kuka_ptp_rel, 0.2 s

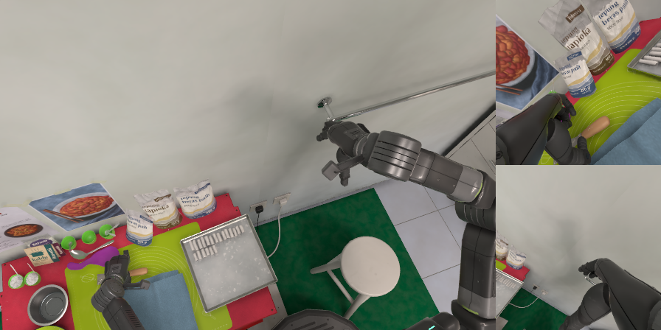R joints 136 14 -77 69 -93 103 -125, 503 -35 657, 0 0 -100, 100 0 0, 96, tips 15 -12 123, 21 106 124, 4 106 125, -13 107 122, -28 104 102. L joints 46 51 -32 42 85 -47 -42, 563 563 56, 0 0 -100, -99 16 0, 27, tips 16 -18 107, 16 -76 107, 6 -44 75, -10 -40 66, -21 -39 60. Torso joints 217. Camera 212 286 1410, 40 -16 -90, -33 -94 2

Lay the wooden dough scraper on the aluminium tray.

L: PTP_REL {A1 0.32, A2 -1.23, A3 0.35, A4 -2.43, A5 0.40, A6 0.47, A7 -2.14}
L: GRIP(23.8)
L: SET_thumb({thumb_x 0.4, thumb_y -1.6, thumb_z -0.6})
L: SET_middle({middle_x 0.4, middle_y -0.5, middle_z -1.6})
